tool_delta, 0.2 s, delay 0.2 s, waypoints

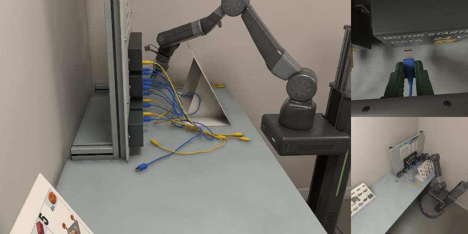R -112 538 1651, -43 90 -4, -9 0 100, 15. Base. Camera 613, 1 40 92, 100 -2 0

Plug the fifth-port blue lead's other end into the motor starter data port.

R510501505500500500485 B500500500
